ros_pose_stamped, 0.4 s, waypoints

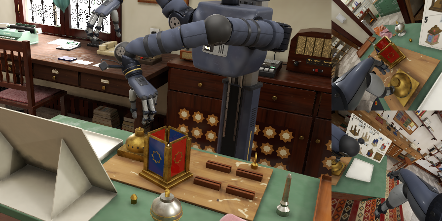R 473 -244 1155, 0 0 -100, 100 0 0, 96, tips 15 -12 123, 21 106 124, 4 106 125, -13 107 122, -28 104 102. L 564 46 941, 1 1 -100, -6 -100 -1, 43, tips 15 -18 125, 24 -76 125, 6 -76 125, -10 -40 66, -21 -39 59. Base. Camera 1367 899 1433, -68 -63 -37, -69 72 4
right_pose: {position: {x: 0.4731, y: -0.2445, z: 1.1549}, orientation: {x: 0.707, y: 0.707, z: 0.001, w: 0.001}}
right_gripper: {position: 0.0960}
right_thumb: {thumb_x: 0.0150, thumb_y: -0.0119, thumb_z: 0.1231}
right_index: {index_x: 0.0211, index_y: 0.1056, index_z: 0.1242}
right_middle: {middle_x: 0.0040, middle_y: 0.1062, middle_z: 0.1253}
right_ring: {ring_x: -0.0125, ring_y: 0.1067, ring_z: 0.1216}
right_little: {little_x: -0.0281, little_y: 0.1043, little_z: 0.1022}
left_pose: {position: {x: 0.5637, y: 0.0455, z: 0.9414}, orientation: {x: -1.000, y: 0.031, z: -0.003, w: 0.003}}
left_gripper: {position: 0.0433}
left_thumb: {thumb_x: 0.0153, thumb_y: -0.0175, thumb_z: 0.1248}
left_index: {index_x: 0.0238, index_y: -0.0758, index_z: 0.1254}
left_middle: {middle_x: 0.0060, middle_y: -0.0759, middle_z: 0.1251}
left_ring: {ring_x: -0.0103, ring_y: -0.0400, ring_z: 0.0657}
left_little: {little_x: -0.0213, little_y: -0.0385, little_z: 0.0593}
base: {forward: 0.0000, left: 0.0000, turn_left: 0.000}

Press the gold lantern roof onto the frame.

right_pose: {position: {x: 0.4732, y: -0.2435, z: 1.1550}, orientation: {x: 0.707, y: 0.707, z: 0.001, w: 0.000}}
left_pose: {position: {x: 0.5640, y: 0.0441, z: 0.9311}, orientation: {x: -0.999, y: 0.035, z: -0.004, w: 0.002}}
left_gripper: {position: 0.0436}
left_thumb: {thumb_x: 0.0154, thumb_y: -0.0170, thumb_z: 0.1240}
left_index: {index_x: 0.0237, index_y: -0.0759, index_z: 0.1254}
left_middle: {middle_x: 0.0060, middle_y: -0.0761, middle_z: 0.1251}
left_ring: {ring_x: -0.0104, ring_y: -0.0399, ring_z: 0.0653}
left_little: {little_x: -0.0209, little_y: -0.0386, little_z: 0.0593}
base: {forward: 0.0000, left: 0.0001, turn_left: 0.000}
